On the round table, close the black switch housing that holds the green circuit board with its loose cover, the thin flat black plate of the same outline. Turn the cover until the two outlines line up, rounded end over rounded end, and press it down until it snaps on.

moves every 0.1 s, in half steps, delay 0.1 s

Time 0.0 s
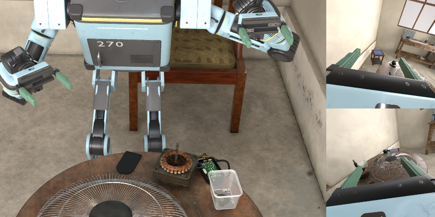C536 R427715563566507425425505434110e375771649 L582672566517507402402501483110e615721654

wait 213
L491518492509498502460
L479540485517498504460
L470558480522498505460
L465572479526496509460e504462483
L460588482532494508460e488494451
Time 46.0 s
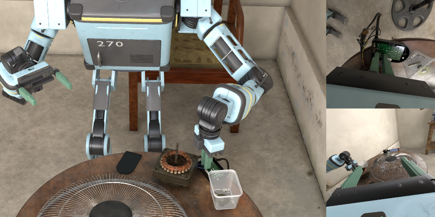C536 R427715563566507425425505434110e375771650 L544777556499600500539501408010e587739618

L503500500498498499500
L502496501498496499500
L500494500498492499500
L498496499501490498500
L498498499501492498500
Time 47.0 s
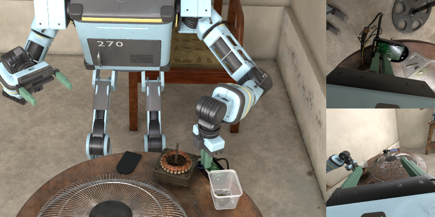C536 R427715563566507425425505434110e375771650 L544777556501600500546500411010e586739617

L498500499499500502500
hold
hold
L499502502
L499504502
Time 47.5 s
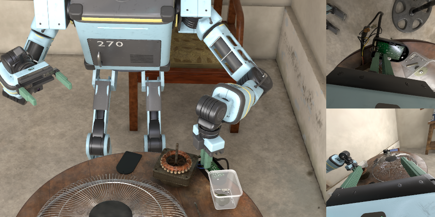C536 R427715563566507425425505434110e375771650 L544777556500600500546500411010e586739618

L500504500
L500504500
L500506500
L500508500
L500510500
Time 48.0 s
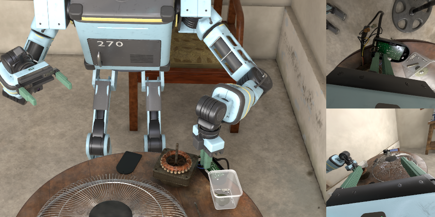C536 R427715563566507425425505434110e375771650 L543777556500600499546500411010e586740618

hold
L500510500
L500500500
hold
hold
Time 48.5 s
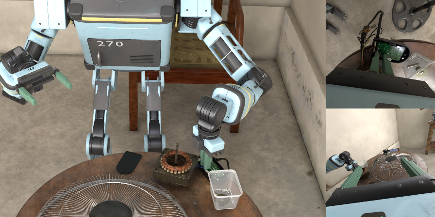C536 R427715563566507425425505434110e375771650 L544777556500600500546500411010e586740618

hold
hold
hold
L500496500
L500490500502500501500
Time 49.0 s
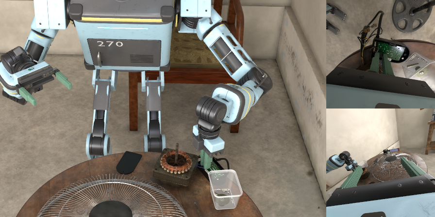C536 R427715563566507425425505434110e375771650 L544777556500600500546500411010e586740618

L502484501502508501500
L505482504500520500490
L504482508498528499500
L500484513500534500500e517480501
L496488517500538500500e522472502
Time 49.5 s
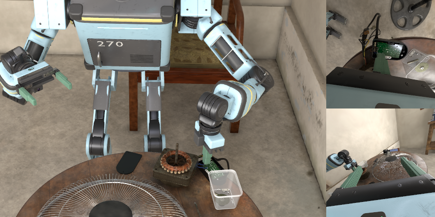C536 R427715563566507425425505434110e375771650 L544774557500600500535500406000e588738618

L493494520500538500500e519478505
L489498522500538500500e516480503
L486500523500536500500e514480502
L484502523500536500500e512486502
L483506520500536500500
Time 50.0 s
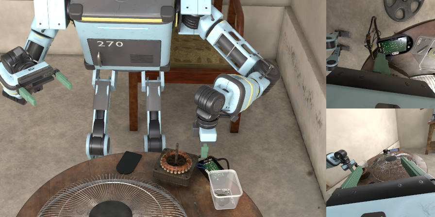C536 R427715563566507425425505434110e375771650 L541772563500600500497500400000e593731619

L486512517502536501500
L490514512502532501500
L495516509500520500500
L499514504500510500500
L503512500500504500500
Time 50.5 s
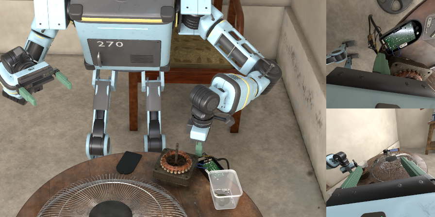C536 R427715563566507425425505434110e375771649 L539775566500600500472500404000e594732619

L505508497
L507504495
L509502495
L509500495
L508498494
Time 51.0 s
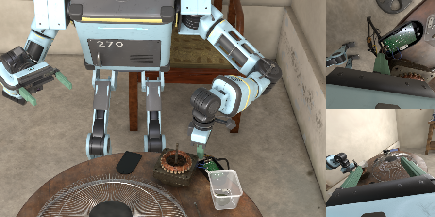C536 R427715563566507425425505434110e375771649 L541777565500600500470500405000e594732620

L508496494
L506494492
L506494492
L505494491
L506496492
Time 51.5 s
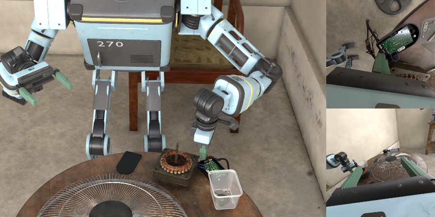C536 R427715563566507425425505434110e375771649 L542776563500600500470500405000e594731620

L506498492
L509500492
L511502493
L511504496
L511506499
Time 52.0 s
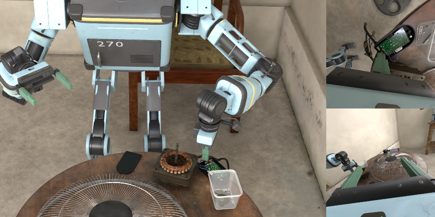C536 R427715563566507425425505434110e375771649 L544775562500600500470500405000e594731619

L511506499
L511506499
L510504501
L507504501
hold
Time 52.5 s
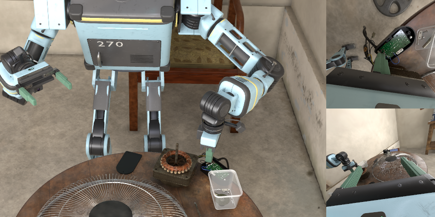C536 R427715563566507425425505434110e375771649 L547777561500600500470500405000e596731621

L503502500
hold
hold
hold
L500500500500498500500
L501496498498494499500
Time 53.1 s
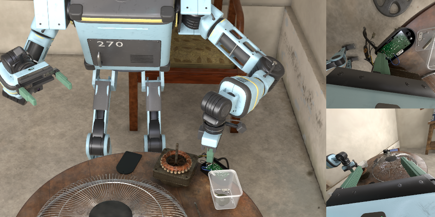C536 R427715563566507425425505434110e375771649 L548777561500600500470500405000e596731621

L503492497498492499500
L505494497
L508498496500498500500
L509500495
L508502494
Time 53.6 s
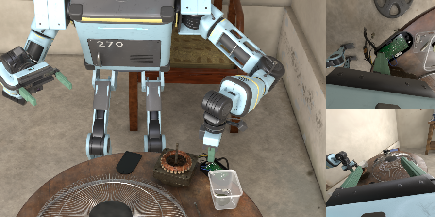C536 R427715563566507425425505434110e375771649 L549776561500600500474500403000e596730621

L504504495
L501506498
L500506500
L500506500
L500506500
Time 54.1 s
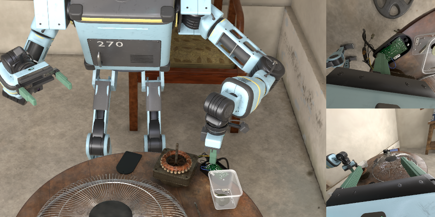C536 R427715563566507425425505434110e375771649 L550777560500600500474500403000e596730621

L500506500
L500506500
L500500500
hold
hold
